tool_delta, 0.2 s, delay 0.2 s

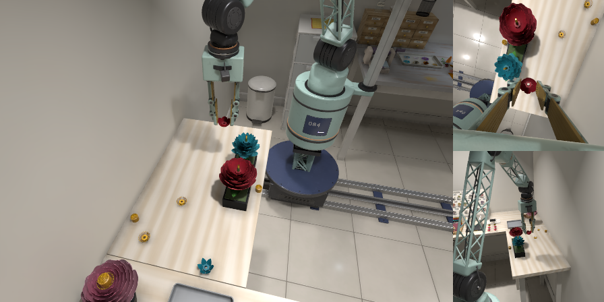R -11 563 740, -1 100 1, -100 -1 8, 44. Base. Camera 788, 0 70 71, 100 0 0

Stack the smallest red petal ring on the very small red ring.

R567477501501502506496
